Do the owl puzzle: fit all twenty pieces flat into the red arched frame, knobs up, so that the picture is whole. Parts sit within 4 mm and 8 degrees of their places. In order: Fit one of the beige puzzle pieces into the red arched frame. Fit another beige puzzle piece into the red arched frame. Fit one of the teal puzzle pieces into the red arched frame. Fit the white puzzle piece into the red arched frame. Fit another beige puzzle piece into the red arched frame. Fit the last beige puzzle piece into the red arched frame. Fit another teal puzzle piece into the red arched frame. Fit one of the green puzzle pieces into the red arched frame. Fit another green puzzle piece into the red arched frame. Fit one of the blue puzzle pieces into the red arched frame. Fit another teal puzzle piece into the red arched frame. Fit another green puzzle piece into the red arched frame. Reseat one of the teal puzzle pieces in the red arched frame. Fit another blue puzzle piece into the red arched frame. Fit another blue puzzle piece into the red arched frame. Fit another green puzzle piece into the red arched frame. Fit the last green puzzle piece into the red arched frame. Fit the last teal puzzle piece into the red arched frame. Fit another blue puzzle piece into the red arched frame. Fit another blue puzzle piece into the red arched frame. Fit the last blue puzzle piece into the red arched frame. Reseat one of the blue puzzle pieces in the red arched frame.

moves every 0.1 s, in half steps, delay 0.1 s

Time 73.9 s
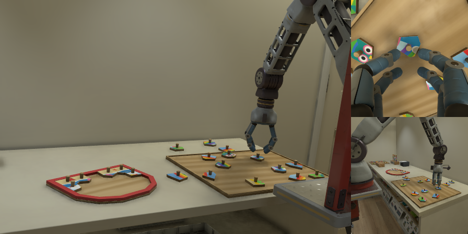C512 R586606660500600500599500488028t519478647i518522647m482522647r482479647e605470604

R498528499t500505500i500494500m500494500r500505500
R499532502t500505500
R500522504t500505500i500494500m500494500r500505500
R501516503t500505500i500494500m500494500r500505500
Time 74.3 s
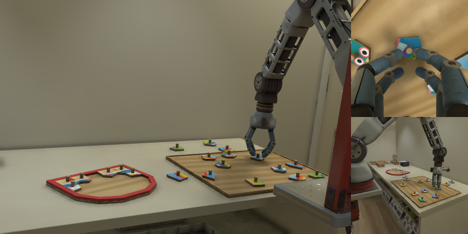C512 R585611660500600500599500488018t519483647i518517647m482517647r482483647e604473607

R502508501t500505500i500494500m500494500r500505500
Rt500505500i500494500m500494500r500505500
Rt499500500i500499500m500494500r500505500
Ri500499499m500494500r500505500
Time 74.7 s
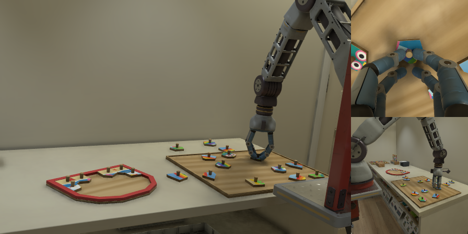C512 R586613660500600500599500488009t519488647i518512648m482510647r482488647e604474608

Rm500495500r500505500
Rr500505500
Rt500504498i500494498m500495497r500504498
Rt501509497i500489496m500490495r500509495
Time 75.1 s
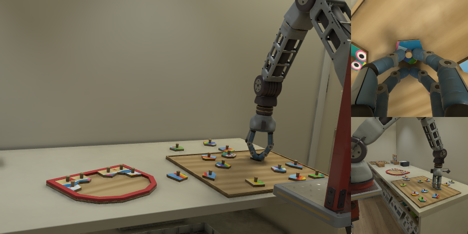C512 R586613660500600500599500488010t518486647i518512647m482506648r482492647e604474608

R500498500t501512495i500484493m500485492r500514492
R500484500i500484493
R497468498t500510496
R479458485500494500500
